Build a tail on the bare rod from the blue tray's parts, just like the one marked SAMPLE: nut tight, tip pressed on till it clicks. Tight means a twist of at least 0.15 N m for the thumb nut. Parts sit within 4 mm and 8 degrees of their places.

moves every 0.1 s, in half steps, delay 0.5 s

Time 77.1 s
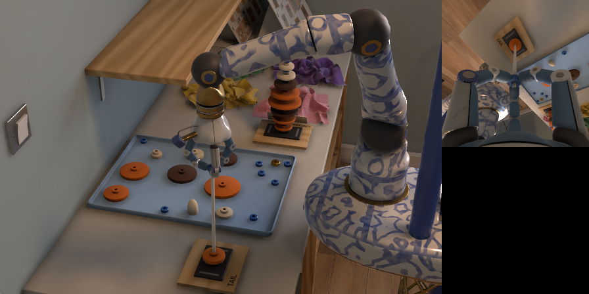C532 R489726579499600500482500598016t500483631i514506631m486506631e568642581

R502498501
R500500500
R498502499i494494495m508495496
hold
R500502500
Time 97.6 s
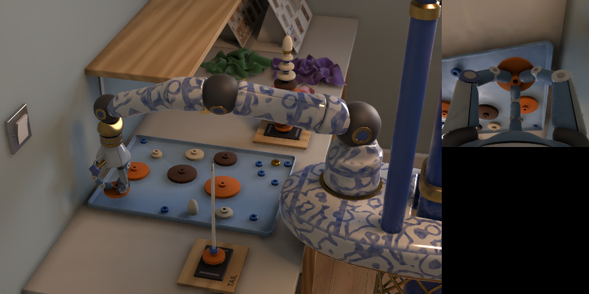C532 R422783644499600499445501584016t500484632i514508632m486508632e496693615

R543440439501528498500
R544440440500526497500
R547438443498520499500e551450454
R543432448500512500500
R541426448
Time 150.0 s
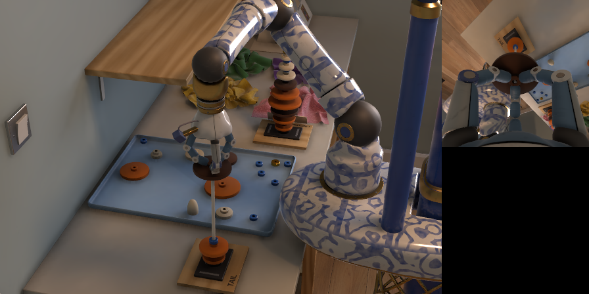C532 R489723579499600499482500598016t500483632i514508631m486508631e527658650

hold
hold
hold
hold
hold
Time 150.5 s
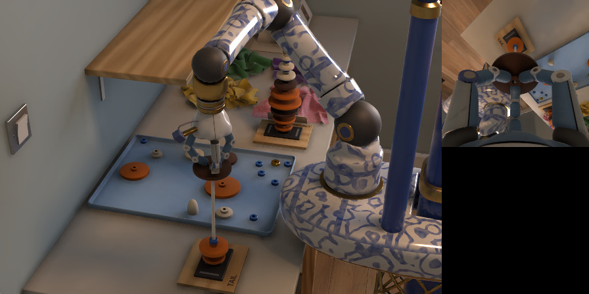C532 R489723579499600499482500598016t500483632i514508631m486508631e527658650

R499502502
R499504502
R500508500
R500500500
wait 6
R502500501
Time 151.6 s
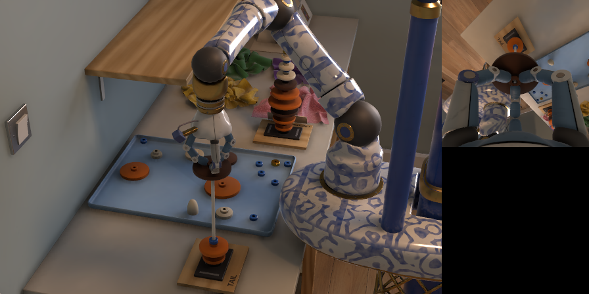C532 R489723579499600499482500598016t500483632i514508631m486508631e527657650

R502502501
hold
R500504500
R500506500
R500508500
R500510500
R500512500
R500512500
R500510500
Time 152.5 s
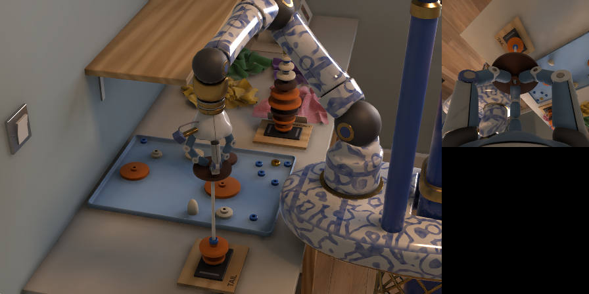C532 R489724579499600499482500598016t500483632i514508631m486508631e527657650

R500510500
R500512500
R500512500
R500512500
R500512500
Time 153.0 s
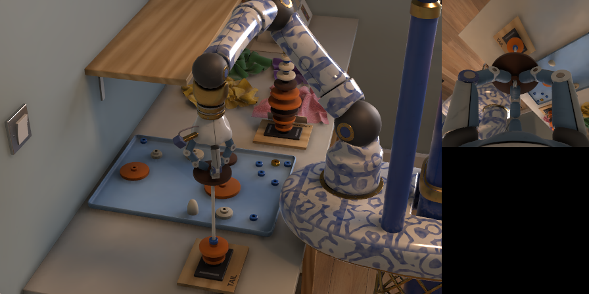C532 R489727579499600499482500598016t500483632i514508631m486508631e527658650

R500510500
R500510500
R500512500
R500512500
R500512500
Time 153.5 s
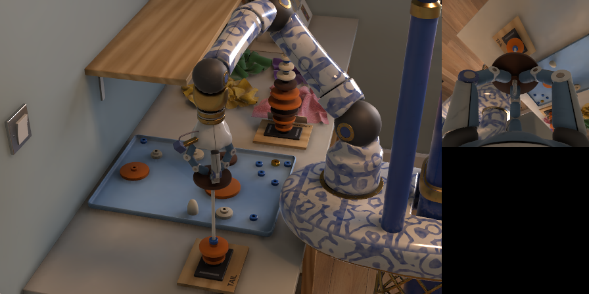C532 R489729579499600499482500598016t500483632i514508631m486508631e526658650

R500512500
R500510500
R500510500
R500512500
R500512500
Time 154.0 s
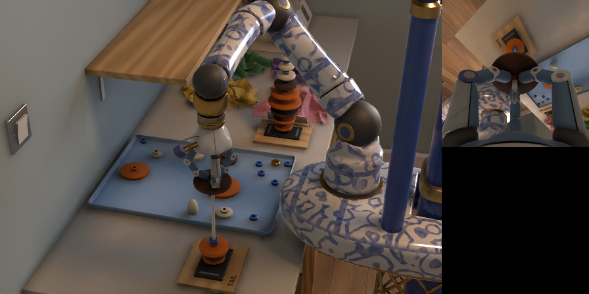C532 R489733579499600499482500598016t500483632i514508631m486508631e526659650

R500510500
R500510500
R500508500
hold
hold
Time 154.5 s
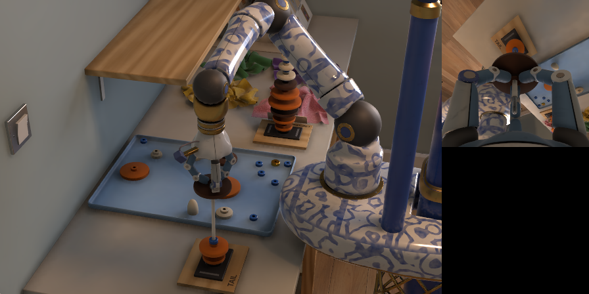C532 R489736579499600499482500598016t500483632i514508631m486508631e525659650

Ri492495495
Rt500503499i496498498m504498498
Rt500499500i500500501m500500501
Ri501501500m499501500
Rt500498500i502501500m498501500
Rt500498499i502501499m498501499
Rt500496499i503501499m497502499
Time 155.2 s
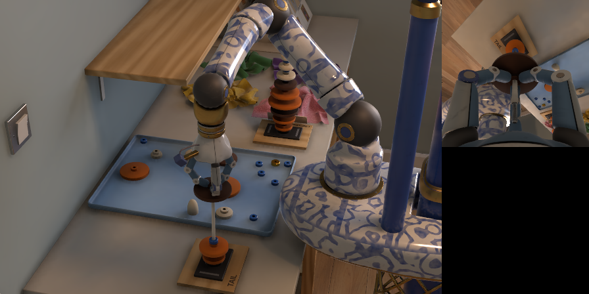C532 R489738579499600499482500598016t500483632i514508631m486508631e525660650

Rt500497500
Ri502502501m498501501
Ri502501501m498501501
hold
Ri501501501
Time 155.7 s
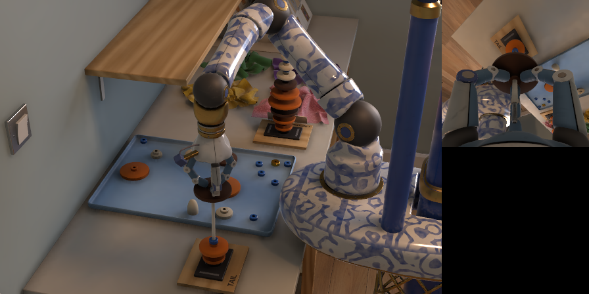C532 R489738579499600499482500598021t500481632i516509632m484509632e525660650

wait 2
R500484500
R497462500
R499436502e514486499
R500418503e517484499
R502414504e521482497
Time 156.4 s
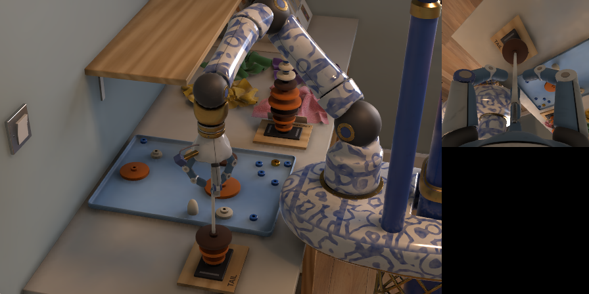C532 R489738579499600499482500598028t500478632i519511633m481511632e525660650

R504420511e523482499
R505444531e525490514
R506472553e528500535
R510498573e533510553
R514514581e538516563
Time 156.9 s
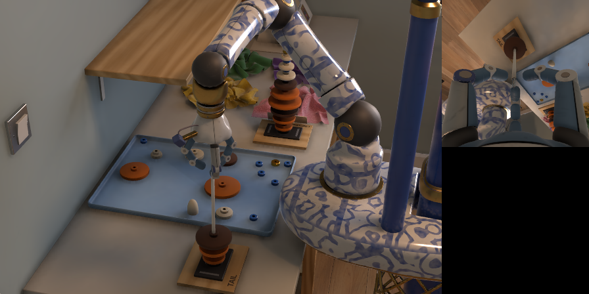C532 R489723580499600499482501598028t500478632i519511633m481511632e528657650

R518530580e538522563
R518542574e535526560
R517552568e533528556
R518556564e532530552
R520560562e534532549
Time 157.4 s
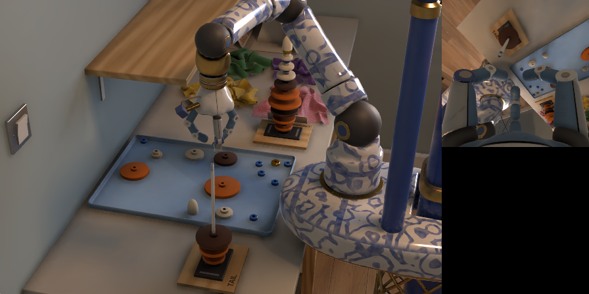C532 R491714592499600499481501598028t500478632i519511633m481511632e535655657

R517562563e534534546
R517562565e539536547
R519560567e543536545
R521558567e545536542
R523556562e546536538
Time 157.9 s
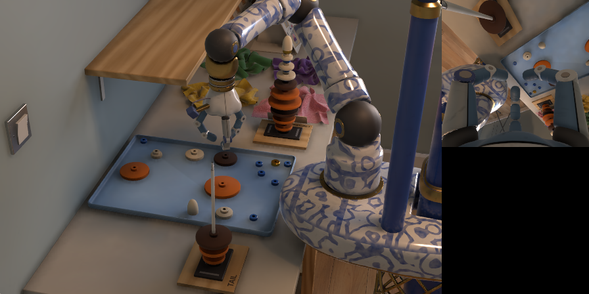C532 R495727611499600499481501598028t500478632i519511633m481511632e545663673

R523556562e549536535
R523558565e552536532
R523556565e553536528
R523556565e553536525
R524556564e554536523
